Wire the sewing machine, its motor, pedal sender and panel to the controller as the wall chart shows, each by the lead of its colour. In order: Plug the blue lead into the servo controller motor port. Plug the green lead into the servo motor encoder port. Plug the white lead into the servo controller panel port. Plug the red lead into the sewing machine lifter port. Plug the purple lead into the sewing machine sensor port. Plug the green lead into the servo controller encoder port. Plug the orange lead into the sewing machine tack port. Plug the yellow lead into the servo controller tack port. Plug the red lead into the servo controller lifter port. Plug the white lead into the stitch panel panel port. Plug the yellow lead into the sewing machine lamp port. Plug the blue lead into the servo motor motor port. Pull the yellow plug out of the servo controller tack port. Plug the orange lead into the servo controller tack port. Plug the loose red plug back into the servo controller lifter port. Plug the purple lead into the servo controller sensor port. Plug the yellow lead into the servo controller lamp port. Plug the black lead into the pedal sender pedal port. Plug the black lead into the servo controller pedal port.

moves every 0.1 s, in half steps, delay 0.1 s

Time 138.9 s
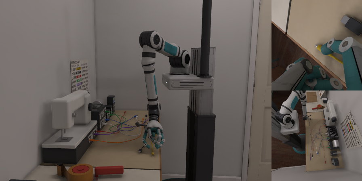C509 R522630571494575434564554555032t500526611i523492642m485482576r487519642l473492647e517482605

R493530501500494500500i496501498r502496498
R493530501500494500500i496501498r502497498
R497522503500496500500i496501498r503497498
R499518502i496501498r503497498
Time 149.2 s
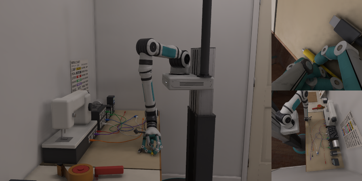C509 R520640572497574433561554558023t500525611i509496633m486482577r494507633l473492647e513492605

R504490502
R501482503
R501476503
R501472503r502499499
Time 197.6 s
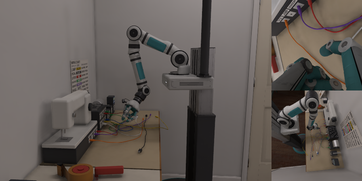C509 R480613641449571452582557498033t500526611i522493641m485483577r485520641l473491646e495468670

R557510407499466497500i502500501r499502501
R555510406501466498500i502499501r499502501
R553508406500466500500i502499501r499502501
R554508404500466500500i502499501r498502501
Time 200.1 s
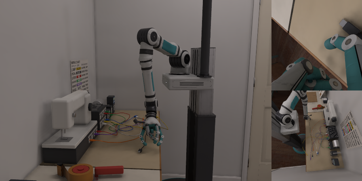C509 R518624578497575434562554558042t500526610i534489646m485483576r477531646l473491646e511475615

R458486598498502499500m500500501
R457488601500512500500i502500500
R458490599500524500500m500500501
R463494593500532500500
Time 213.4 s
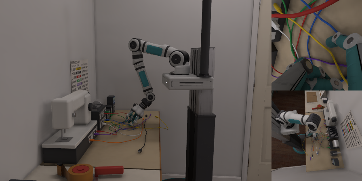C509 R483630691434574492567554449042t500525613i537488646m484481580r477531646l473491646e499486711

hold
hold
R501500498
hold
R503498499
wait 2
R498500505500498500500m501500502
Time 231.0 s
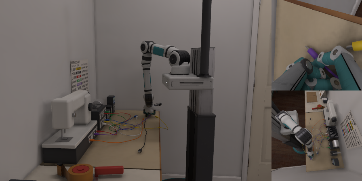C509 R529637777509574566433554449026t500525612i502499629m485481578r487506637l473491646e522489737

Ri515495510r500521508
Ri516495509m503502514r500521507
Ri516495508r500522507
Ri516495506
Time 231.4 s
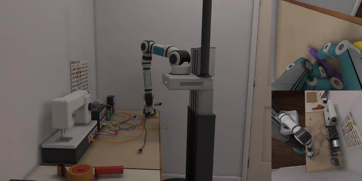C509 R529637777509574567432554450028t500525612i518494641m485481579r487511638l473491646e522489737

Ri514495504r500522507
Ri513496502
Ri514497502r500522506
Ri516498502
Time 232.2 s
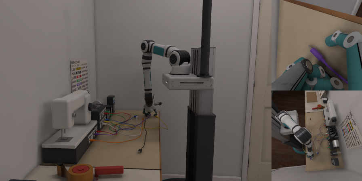C509 R529636777509574567433554450029t500525612i538485646m485481579r487514639l473491646e522488737

R500468500498510499500m501500504r500505502
R500464500500510500500r499504502
R501476498500508500500m501500504r497503502
Rr497503502
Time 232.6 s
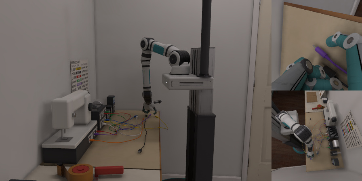C509 R529631777514574565430554454033t500526612i538487647m485481577r487519641l473491646e521483735

Rm501500504r497503502
Rr497503502
Rm502501516r493510504
R500498500500504500500
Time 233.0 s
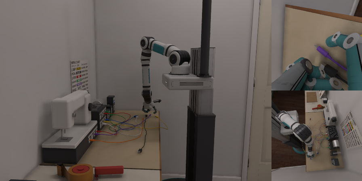C509 R529630777515575565429554455036t500525611i538487647m485481577r483523644l473491646e521481734

R496498500500508500500m503502515
hold
Rr499501500
R501500498
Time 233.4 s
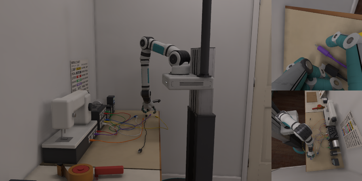C509 R528630777518575564427554457043t500525612i538487647m484480579r478531647l473491646e520481733

hold
Ri501502500
Ri500501500
Ri499501500
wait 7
R501498498502502501500m501500502
hold
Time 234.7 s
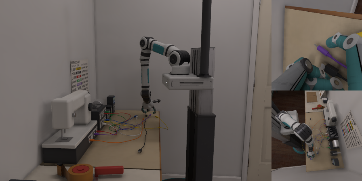C509 R528630777518575564427554457043t500525613i537489647m485481579r477532647l473491646e520482733

hold
R503498499m500500502
hold
Rm500500502
Ri499500500r500499500
Rm500500502
Ri498500500m500500502r501498500
Rm500500502
Ri498500500
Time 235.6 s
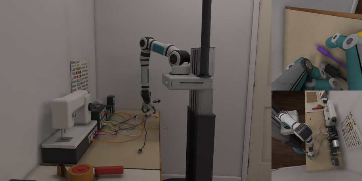C509 R528630777518574565427554458042t500526610i535489647m484481577r478530647l473491646e520482733

Rr501499500
Ri498501499r501499499
Rr501499499
Ri498501499r501499499
Rr501499499
Ri498500499r501499499
Rm500500502r501498499
Ri498500499m500500502
R501502498i490503496m502500509r506492496
R501520498m502500509r506492496
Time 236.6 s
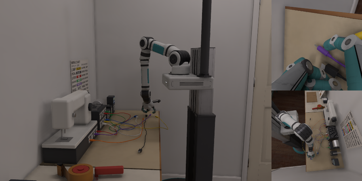C509 R528630777518574565427554458039t500526610i530490644m484481577r481525644l473491646e520482733

R501540498i490503496m502500509r506492496
R503540499i491503495m502500509r506492495
R503526499i491503495r506492495
R503518497498500499500i491503494m502500509r509495494
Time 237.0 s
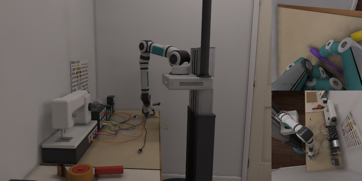C509 R528637777518574565427554458029t500526611i518494638m484481578r486511636l473491646e519489735

R504518495i491503494r511498495
R506516496i492503494r507501498
R506516496499500497500i492503494
R508516497i492503493
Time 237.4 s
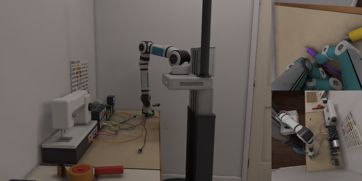C509 R527638777517574565426553458027t500526610i508497631m484480578r487504632l473491646e518490735

Ri493503493
Ri493502493m502500510
Ri493502492
Ri493502493r507506502
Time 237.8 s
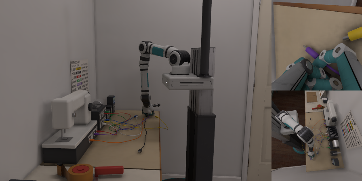C509 R527639777517574565426553458028t500526609i501500626m484480578r486503631l473491646e518490735

hold
R507508499
R507502499
R509494500
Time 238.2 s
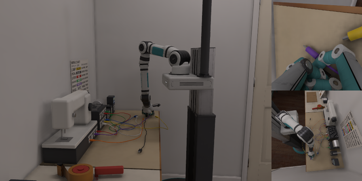C509 R528638777517575565426553458028t500526610i500500625m484480577r486504632l473491646e518490735

R509488500i494502492m502501509
R505480498i494503492m502501509
R503476499m502501510r504501499
R501480498r504499498
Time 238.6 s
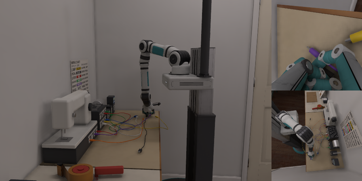C509 R528635777518574564427554458027t500526610i500500625m484480578r491510634l473491646e519487734

hold
hold
R502500501r503498498
Ri490504487m503502514
R502506501
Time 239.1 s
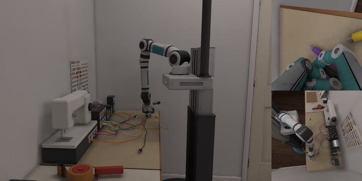C509 R528634777518574564427554458027t500526611i500500625m484480578r492510634l473491646e519486734

R501514498i490504487
R501518498
R501514498m504502514
R503508499i490504487
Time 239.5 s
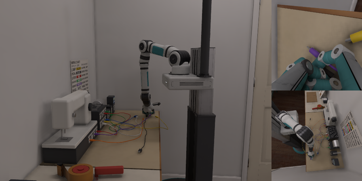C509 R528637777518574565427554458027t500526610i500499625m484480578r491509634l473491646e519489735

hold
Ri490504487
hold
Ri492503498r495507500
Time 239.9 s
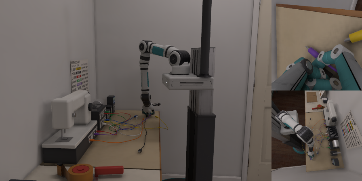C509 R528637777517574565427554458027t500526611i499499624m484480578r490508634l473491646e519489735

Ri513497511r495507499
Ri513497511r496508499
Ri514497511m503502514r498513503
Ri515495510r498518508
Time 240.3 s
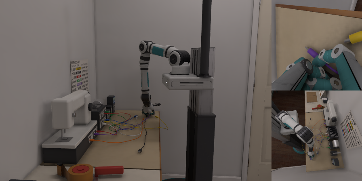C509 R529638777518574564427554458029t500525612i506498632m484481579r486511631l473491646e519489735

Ri516495508r500520507
R501504498i516495508r500520507
Ri516495506r500520507
Ri514496504r500520506
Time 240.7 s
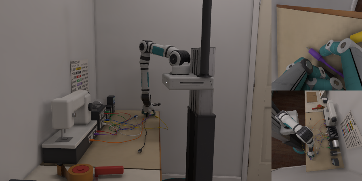C509 R529637777518574565427554458032t500525612i523492643m484481579r485516633l473491646e519489735

Ri515496503r500520506
Ri516497503
Ri518499503r499519506
Ri520501503r498519506
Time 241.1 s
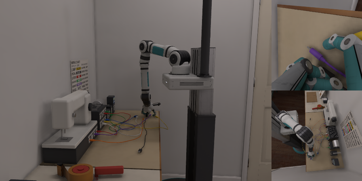C509 R528636778518574565427554458034t500525612i533486646m484481580r485519633l473491646e519488735

R502508496i503501501m501500502r498501501
R500496496
R497478492498498499500i500502500r498501501
R484458486500494500500i500502500m500500502
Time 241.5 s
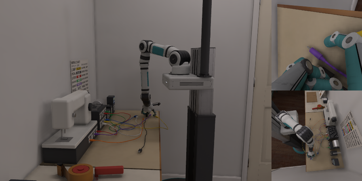C509 R528636777518574564427554458035t500526611i536486646m484481578r484520633l473491646e519488735

R469450475502492501500i500502500r499502501
R449454462501492498500i500501500m500500502r500502501
R434462453501490498500r501500500
R424470449500488500500r501500500
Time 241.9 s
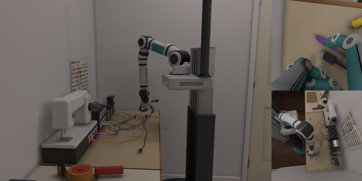C509 R519626771515574566430555454037t500526611i537488646m484481577r483522634l473491646e513477725

R427478448500488500500
R434492453500490500500
R442506459500492500500
R460522471499492502500
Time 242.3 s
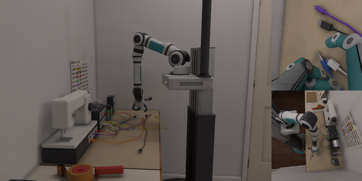C509 R504623761509574567434555448036t500526611i537488646m484481577r484522634l473491646e505476713

R479534484499494502500
R493532492
R497524497500498500500m500500502
R501512498
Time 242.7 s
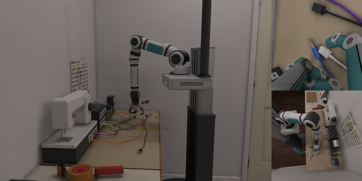C509 R499629758507574567436555446036t500526611i537488646m484481576r484522634l473491646e501482712

hold
hold
R500496500500504500500m503501514r500501504
R496496500499508502500
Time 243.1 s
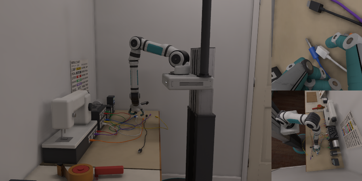C509 R499631757507574567436555446036t500526610i537488646m484481576r484522634l473491646e501483712

Rm503501514r499501504
R500498500500502500500m503502514r498503504
Rr497503504
Rr497504504
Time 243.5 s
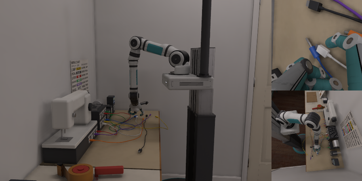C509 R499630757509574566434554448038t500525612i537488646m484480579r482525640l473491646e501482711

Rr497504504
Rr497504503
Rm504502513r497504503
hold
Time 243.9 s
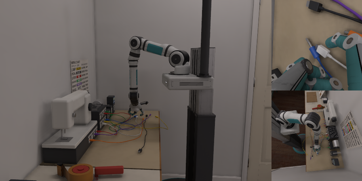C509 R499630757509574566434554448042t500525612i537488646m484480580r478530645l473491646e501482711

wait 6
Rm501500502
hold
R500498500
Rm500500502
Rm500500502
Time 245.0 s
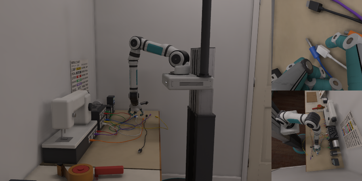C509 R498630758509574566434554448044t500526611i537488646m484481577r477531646l473491646e501482711

hold
Ri499500500m500500502r501500500
Rm500500502
Ri498501500m500500502r501499500
hold
Rr501498499
Ri498501499
hold
Rr501498499
Ri498500499
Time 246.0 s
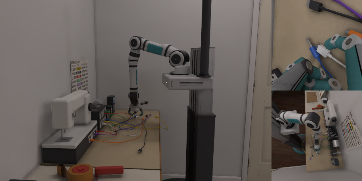C509 R498630758509574566434554448041t500526610i532489645m484481576r480528644l473491646e501482711

hold
Rm500500502r501499499
Ri498501499m500500502r501499499
Rr501499499
R503502499i490503496m502500509r506492496
R504520500i490503496r506492496
R504540500i490503496m502500509r506492496
R504540500i491503495m502500509r506492495
